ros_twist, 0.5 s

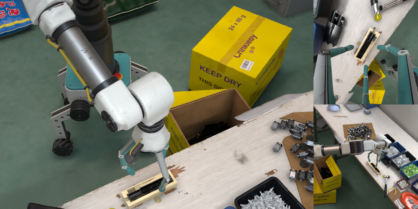R 221 -805 819, 0 0 -100, -43 90 0, 85, tips 0 -50 200, 42 24 200, -42 24 200. Base. Camera 210 -1328 1700, 3 65 -76, 100 -5 0

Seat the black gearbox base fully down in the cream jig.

twist: {linear: {x: -0.002, y: 0.043, z: 0.063}, angular: {x: 0.00, y: 0.00, z: 0.00}}
gripper: {position: 0.099}
thumb: {thumb_x: 0.000, thumb_y: 0.000, thumb_z: 0.000}
index: {index_x: 0.000, index_y: 0.000, index_z: 0.000}
middle: {middle_x: 0.000, middle_y: 0.000, middle_z: 0.000}
cmd_vel: {linear: {x: 0.000, y: 0.000}, angular: {z: 0.000}}
